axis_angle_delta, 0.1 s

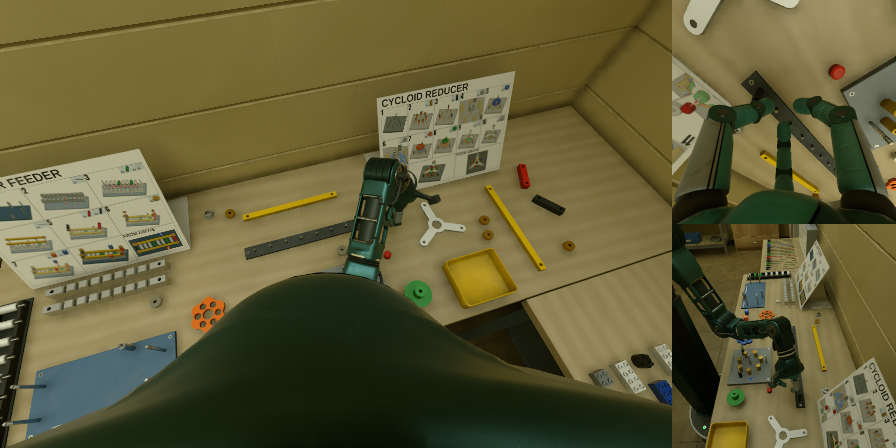R 498 -187 88, 0 0 -100, -56 83 0, 27, tips 0 -22 152, 19 11 153, -19 11 152. Base. Camera 95 -5 792, 48 -4 -88, -8 -100 0

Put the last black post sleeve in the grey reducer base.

position: 2.6 -1.3 -0.4; rotation: 0.31 -0.70 -0.64 0.1; gripper: 2.7; thumb: 0.0 0.0 0.0; index: 0.0 0.0 0.0; middle: 0.0 0.0 0.0
base: 0.0 0.0 0.0
